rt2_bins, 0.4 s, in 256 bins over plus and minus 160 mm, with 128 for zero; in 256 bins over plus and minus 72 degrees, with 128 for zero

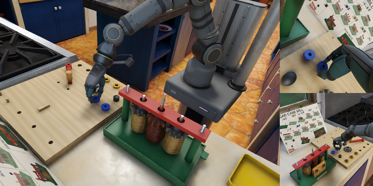R 547 -142 51, 0 0 -100, 98 18 0, 14, tips 12 20 104, 13 56 105, 5 38 52. Base. Camera 846 267 471, -63 -48 -61, -67 74 11

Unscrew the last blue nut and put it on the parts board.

0 128 128 126 128 128 128 255 128 128 128 128 128 128 128 128 128 128 128 128
